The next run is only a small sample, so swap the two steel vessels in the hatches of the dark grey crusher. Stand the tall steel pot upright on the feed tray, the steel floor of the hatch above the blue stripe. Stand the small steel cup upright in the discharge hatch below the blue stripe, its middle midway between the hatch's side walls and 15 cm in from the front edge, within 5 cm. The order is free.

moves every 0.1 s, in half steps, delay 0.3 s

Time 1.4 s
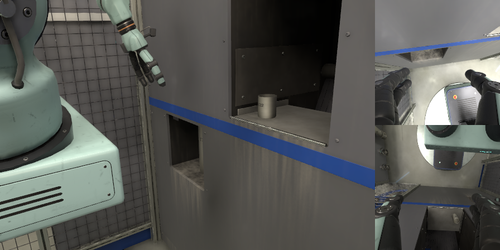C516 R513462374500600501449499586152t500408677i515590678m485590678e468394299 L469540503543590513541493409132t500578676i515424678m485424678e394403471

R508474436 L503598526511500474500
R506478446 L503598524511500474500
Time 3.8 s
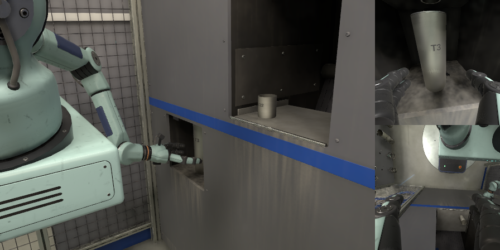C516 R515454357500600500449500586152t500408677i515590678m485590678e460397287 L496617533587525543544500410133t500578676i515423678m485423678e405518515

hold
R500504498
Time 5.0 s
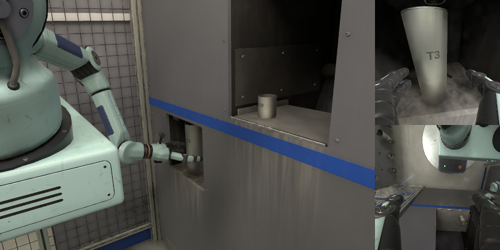C516 R515454357500600500449500586152t500408677i515590678m485590678e460397287 L498616540587524543544499410122t500572676i515428678m485428678e406517516

L516506509t500495502i500506501m500506501e510496498
Lt500504500i500502500m500502500e504494500
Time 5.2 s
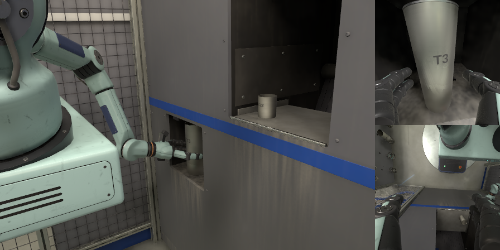C516 R515454357500600500449500586152t500408677i515590678m485590678e460397287 L502616543587524543544499410110t500567676i515434678m485434678e410517515

Lt500499499
L500502500t500497499i500501499m500501499
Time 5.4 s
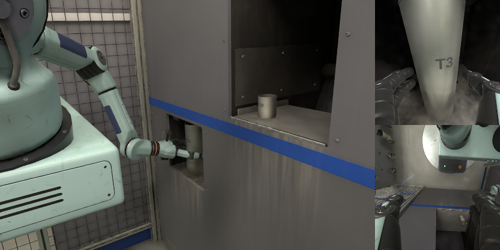C516 R515454357500600500449500586152t500408677i515590678m485590678e460397287 L503616544587524543544499410113t500569677i515434679m485434679e411518514

Lt500491500i500505500m500505500
Lt500499500i500500499m500500499
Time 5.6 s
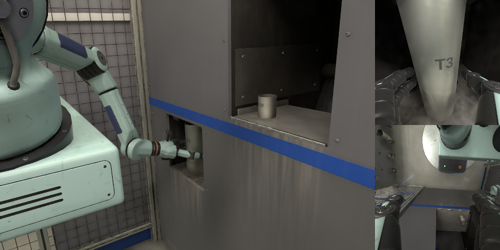C516 R515454357500600500449500586152t500408677i515590678m485590678e460396287 L503616544587524543544499410110t500569677i515437679m485437679e411518514

Lt500499500i500501500m500501500
L500504500t500502500i500498500m500498500
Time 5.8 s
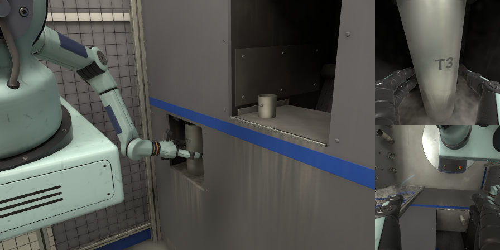C516 R515454357500600500449500586152t500408677i515590678m485590678e460396287 L503616544587524543544499410104t500565677i515438678m485438678e411518514

hold
hold
hold
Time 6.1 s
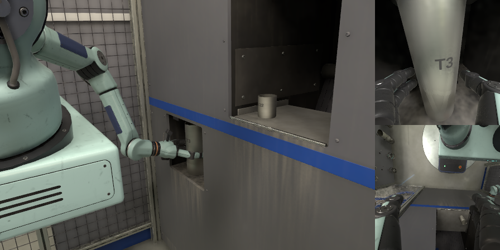C516 R515454357500600500449500586152t500408677i515590678m485590678e460396287 L503616544587524543544499410104t500564677i515438678m485438678e411518514

Lt500497500i500502500m500502500
Lt500493500i500505500m500505500
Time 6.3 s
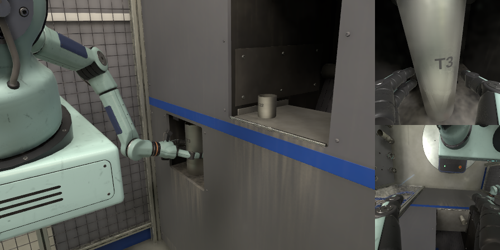C516 R515454357500600500449500586152t500408677i515590678m485590678e460397287 L503617544587524543544499410105t500564677i515438678m485438678e411518514

Lt500490500i500509500m500509500
Lt500490500i500511500m500511500
Lt500493500i500511500m500511500
Lt500495500i500511500m500511500
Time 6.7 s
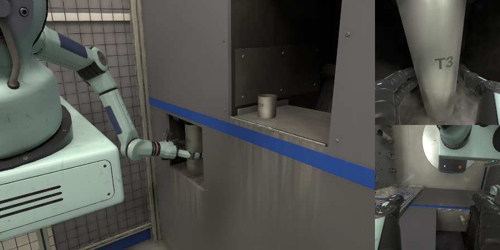C516 R515454357500600500449500586152t500408677i515590678m485590678e460397287 L503617544587524543544499410095t500559677i515442678m485442678e411518514

Lt500496500i500501500m500499500
Lt500497500i500502500m500502500
